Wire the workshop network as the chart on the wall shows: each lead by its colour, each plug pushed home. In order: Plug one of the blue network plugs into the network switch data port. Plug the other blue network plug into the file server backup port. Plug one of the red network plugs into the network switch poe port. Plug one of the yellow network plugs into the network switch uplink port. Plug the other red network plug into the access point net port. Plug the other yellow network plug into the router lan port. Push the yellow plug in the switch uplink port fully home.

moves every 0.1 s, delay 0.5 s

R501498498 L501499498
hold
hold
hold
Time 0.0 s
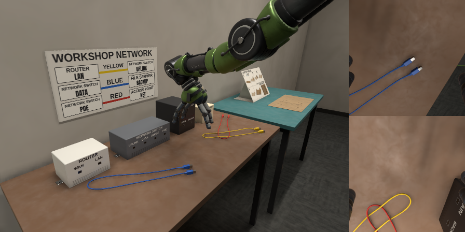C520 R528592493500600500411500545126t500425646i512574647m488574647e585505463 L517581452500600500589500454126t500575645i512426647m488426647e551499393

R502499499
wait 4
R501499498t500501500i500499500m500499500
R504504494501502501500t500509500i500491500m500491500 L496499495501500501500
R507509489501504501500t500512500i500488500m500488500 L490500491502500502500
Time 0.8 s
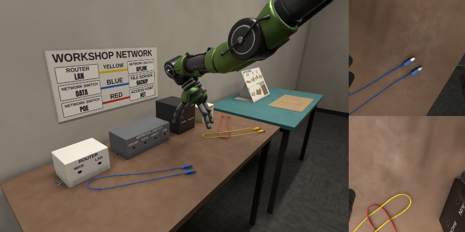C520 R529592493500600500411500545126t500425646i512574647m488574647e585505464 L517581452500600500589500454126t500575645i512426647m488426647e551499393

R511514485502506502500t500511499i500489499m500489499 L483501487503500502500
R513515482502508502500t500510499i500490499m500490499 L480502484503499503500
R515516480502509502500t500511500i500489500m500489500 L477503482503499503500
R516518479502510502500t500512500i500488500m500488500 L475503480503499504500
R519519477502510502500t500512500i500488500m500488500 L473504478504500504500
R521520476501511503500t500512500i500488500m500488500 L472504477504500505500
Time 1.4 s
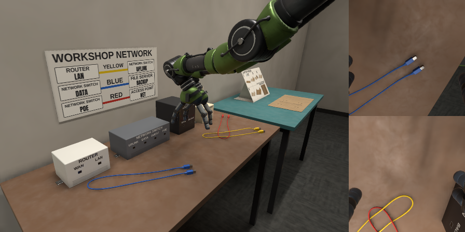C520 R530594491500600501412499548108t500437646i512562647m488562647e588508462 L514581450499600501589502454126t500575645i512426647m488426647e551501391

R524519473501512503500t500512500i500488500m500488500 L471504474504500505500
R527518471501513502500t500512500i500488500m500488500 L471503472503500505500
R529517469501513502500t500512500i500488500m500488500 L472503469503500505500
R530515468500513501500t500503500i500498500m500498500 L472501469503500506500
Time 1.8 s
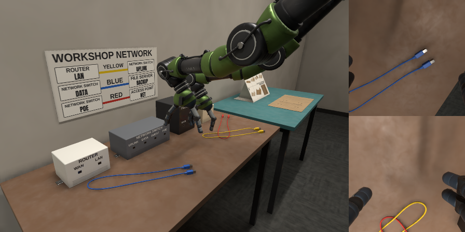C520 R535600484498600503418496557080t500451645i512548647m488548647e596516457 L506582445495600505589506455126t500575645i512426647m488426647e549503387

R531513468500513501500t500514497i500489498m500489498 L472502467503500506500
R533511468500514501500t500503500i500498500m500498500 L472501467503499506500
R535509468499514501500t500513497i500489498m500489498 L473501466502499506500
R536507469499514501500t500498501i500499501m500499501 L475500466502500506500
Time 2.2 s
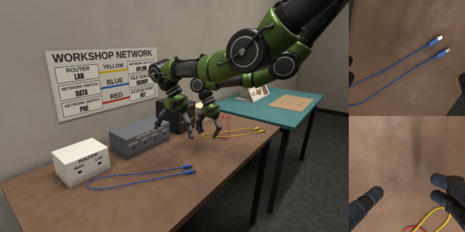C520 R544607474495600505428493569048t500467646i512532647m488532647e607523450 L495584435489599510589514456126t500575645i512426647m488426647e547506380

R537504469498514500500t500507498i500494499m500494499 L477499466502500506500
R537501470498513500500t500495502i500503501m500503501 L478499466502500505500
R537499471498513499500 L480499467501500505500
R536498471498512499500 L481500467501500505500
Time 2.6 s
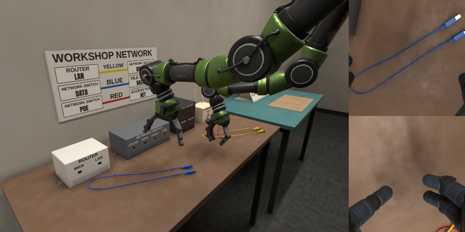C520 R554611464495600506440493580031t500477644i512525645m488525645e621529443 L485584425483598513588521457126t500575645i512426647m488426647e547510373

R535496472498512499500 L482500469501500505500
R533495473497511499500 L484500469500500505500
R531493475497510499500 L486499472500500505500
R529493477497509498500 L487499473500500504500
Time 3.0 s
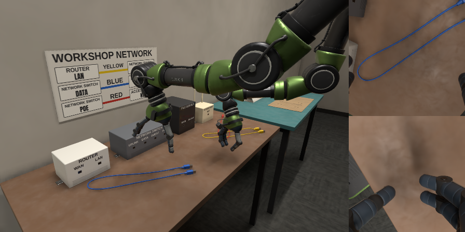C520 R566611454497600505453494588036t500473645i512526646m488526646e635532437 L478584414478596515586527457126t500575645i512426647m488426647e547513367

R527493480498508498500 L490498477500500504500
R524493483498507498500 L492498480500500503500
R517495489498505499500 L495498487
R509497494
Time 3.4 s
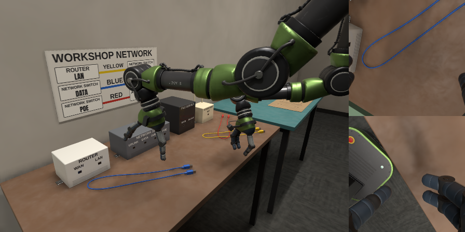C520 R576610445498600502464497593038t500472646i512527646m488527646e648532432 L472585405473595516585532457126t500575645i512426647m488426647e547516362

hold
hold
hold
hold
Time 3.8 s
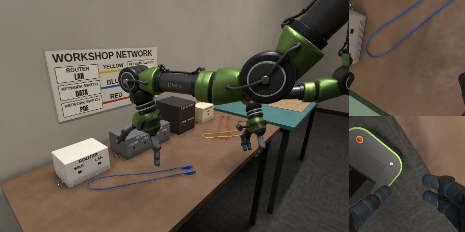C520 R582608440500600501470500595038t500472646i512527646m488527646e656532429 L469584399470594516584534457126t500575645i512426647m488426647e548517359

hold
R502499499 L502498499
hold
hold
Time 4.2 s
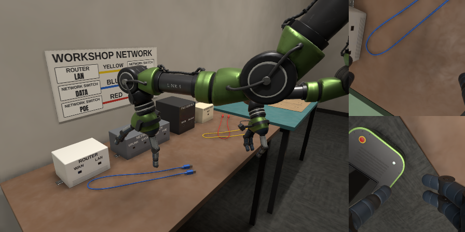C520 R583608440500600500471500596038t500472646i512527646m488527646e657532429 L469584399470594516584534457126t500575645i512426647m488426647e548517358

hold
R501500500
B505503500
B514508500
L500500499 B524514500
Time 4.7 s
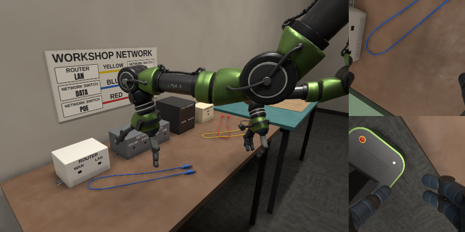C520 R583608440500600500471500596038t500472646i512527646m488527646e657531429 L469584399470594516584534457126t500575645i512426647m488426647e548517358

B533519500
B542523500
B548527500
B552530500
B554531500
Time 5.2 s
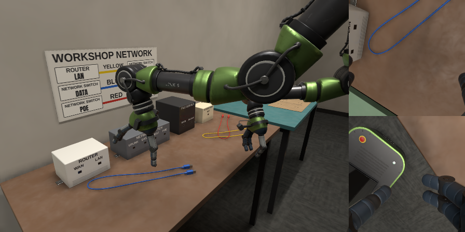C520 R576608440500600500471500596038t500472646i512527646m488527646e651531429 L462583398469594516583535457126t500575645i512426647m488426647e542517358

B555531500
B554530500
B550528500
B545525501
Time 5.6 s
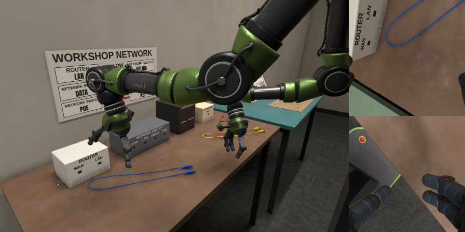C520 R555608439500600500471500596038t500472646i512527646m488527646e629532428 L441584397470594516584534457126t500575645i512426647m488426647e520517357

B538521501
B530517500
B520511500
B510506500
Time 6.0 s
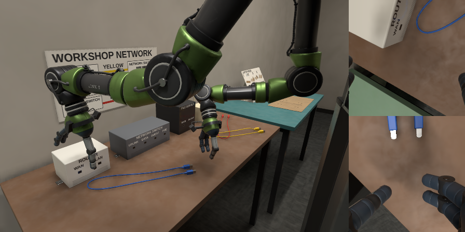C520 R526608437500600500471500596038t500472646i512527646m488527646e603531426 L412584396470594516584534457126t500575645i512426647m488426647e494517356

hold
hold
hold
hold
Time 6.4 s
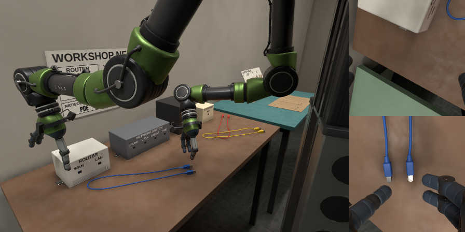C520 R513608437501600500471500596038t500472646i512527646m488527646e588531426 L399585395470594516584534457126t500575645i512426647m488426647e479518355

hold
hold
hold
hold
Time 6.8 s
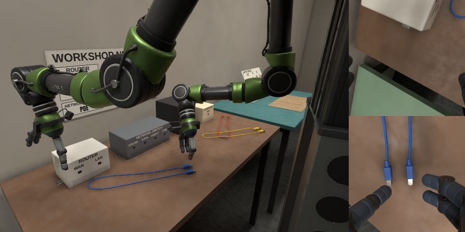C520 R514608437500600500471500596038t500472646i512527646m488527646e587531426 L400583395469594516584534457126t500575645i512426647m488426647e479518355

hold
hold
hold
L500500500
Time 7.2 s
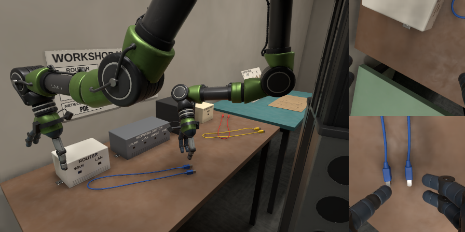C520 R513608437500600500471500596038t500472646i512527646m488527646e587531426 L399584395470594516584534457126t500575645i512426647m488426647e478517355

Rt500502500i500499500m500499500
R500501500500499500500t500504499i500498500m500498500
R500503500500498500500t500501500i500499500m500499500
R498508501500495499500t500504499i500497500m500497500
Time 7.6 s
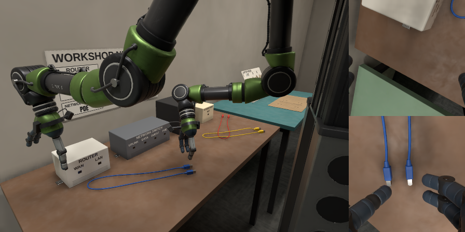C520 R513608437500600500471500596038t500472646i512527646m488527646e587531426 L399584395470594516584534457126t500575645i512426647m488426647e478517355

R496514502501492498500t500501500i500499500m500499500
R494519503501490497500t500504499i500498499m500498499
R493523503501489497500t500499500i500499500m500499500
R494523503500490497500
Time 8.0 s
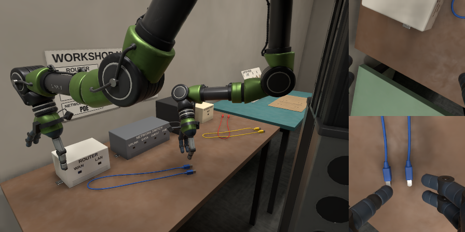C520 R513608437500600500470500595034t500474645i512526646m488526646e587532426 L399584395470594516584534457126t500575645i512426647m488426647e478517355

R496522502500492498500i500500501m500500501
R498518501
R500514501
R501510500
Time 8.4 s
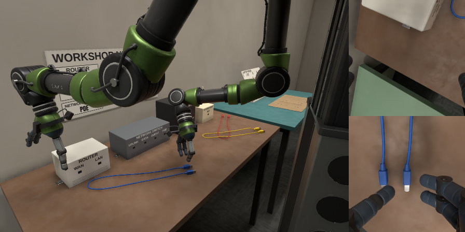C520 R511615438504600501460501591030t500476645i512524646m488524646e581532428 L399584395470594516584534457126t500575645i512426647m488426647e478517355

R501507500
hold
hold
hold
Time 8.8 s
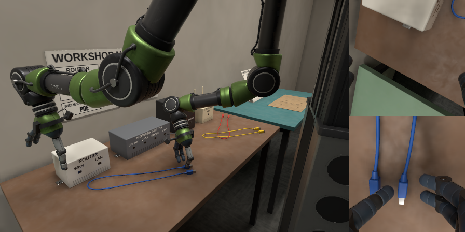C520 R510620438505600501455502589031t500475645i512524647m488524647e576532430 L399584395470594516584534457126t500575645i512426647m488426647e478517355

R501500501
R500499502
R500498504
R499497504
